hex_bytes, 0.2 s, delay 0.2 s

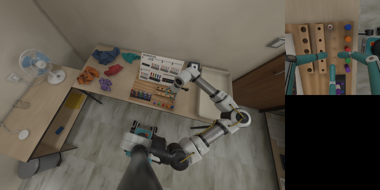R 252 822 319, 0 100 0, -74 0 -67, 27, tips 0 -20 200, 17 10 199, -17 10 199. Base. Camera 997, 0 93 36, 100 0 0

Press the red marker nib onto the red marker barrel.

8AE7519BA800803921D86800800800800800800800800800800800800
